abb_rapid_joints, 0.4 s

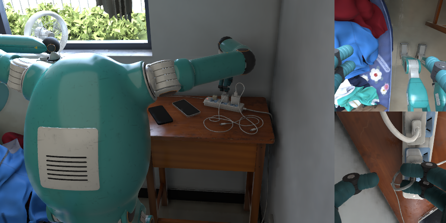R joints 77 76 -59 74 83 -75 -142, 592 -458 831, 16 -5 -98, -92 36 -17, 25, tips 0 -22 129, 12 20 130, -12 19 129. L joints 96 93 -76 134 -85 78 -26, 368 276 891, 0 0 -100, 1 -100 0, 95, tips 0 57 146, 12 -56 146, -12 -56 146. Torso joints 421. Base. Camera -945 -409 1585, 86 14 -50, 13 -99 -5
T_ROB_R: MoveAbsJ [77.2,76.4,-58.6,74.4,83.5,-74.6,-141.9], vmax, fine, tool0;
T_ROB_R: g_MoveTo 24.7;
T_ROB_R: Set_thumb [0.0,-22.3,129.4];
T_ROB_R: Set_index [11.5,19.6,129.6];
T_ROB_R: Set_middle [-11.5,19.4,129.3];
T_ROB_L: MoveAbsJ [96.2,93.0,-76.2,133.8,-85.4,77.9,-26.4], vmax, fine, tool0;
T_ROB_L: g_MoveTo 95.4;
T_ROB_L: Set_thumb [0.0,56.7,145.5];
T_ROB_L: Set_index [11.5,-55.8,146.3];
T_ROB_L: Set_middle [-11.5,-55.8,146.3];
Set_torso [421.0];
Set_base [0.0,0.0,0.0];

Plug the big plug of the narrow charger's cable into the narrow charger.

T_ROB_R: MoveAbsJ [75.9,76.4,-58.9,75.0,82.8,-73.1,-141.6], vmax, fine, tool0;
T_ROB_R: g_MoveTo 33.1;
T_ROB_R: Set_thumb [0.0,-22.5,129.4];
T_ROB_R: Set_index [11.5,27.7,134.7];
T_ROB_R: Set_middle [-11.5,27.4,134.3];
T_ROB_L: MoveAbsJ [96.5,92.8,-76.1,133.7,-85.3,78.1,-26.2], vmax, fine, tool0;
T_ROB_L: g_MoveTo 95.8;
T_ROB_L: Set_thumb [0.0,56.4,146.3];
T_ROB_L: Set_index [11.5,-56.2,146.2];
T_ROB_L: Set_middle [-11.5,-56.2,146.2];
Set_base [0.1,0.0,0.0];
